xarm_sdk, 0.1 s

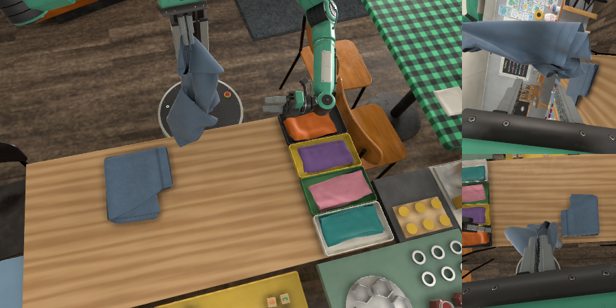R 517 -82 661, 40 -1 -92, 9 -100 4, 4. L 563 169 329, -22 -98 1, -6 0 -100, 50. Base. Camera 1132 -151 1293, -39 13 -91, 26 97 3
right.set_servo_cartesian([517.0, -82.3, 661.0, 177.2, -23.6, 6.0])
right.set_gripper_position(29)
left.set_servo_cartesian([563.5, 169.3, 328.7, -89.5, -3.4, 167.3])
left.set_gripper_position(390)
base.move(0.0, 0.0, 0.0)

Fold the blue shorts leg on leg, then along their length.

right.set_servo_cartesian([517.1, -77.3, 661.2, 176.0, -23.8, 8.5])
right.set_gripper_position(11)
left.set_servo_cartesian([562.8, 169.1, 329.5, -88.7, -11.9, 166.2])
base.move(0.0, 0.1, 0.0)
